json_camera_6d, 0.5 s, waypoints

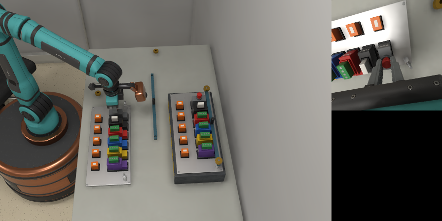R -224 -9 1559, -1 59 80, -6 -80 59, 18. Camera 1338, 0 -59 -81
{"arm": {"position": [-0.224, -0.009, 1.559], "rotation": [-0.998, 0.042, -0.040, -0.058, -0.803, 0.594], "gripper": 0.018}}

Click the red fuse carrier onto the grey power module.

{"arm": {"position": [-0.224, -0.010, 1.557], "rotation": [-0.998, 0.043, -0.039, -0.058, -0.803, 0.593], "gripper": 0.036}}
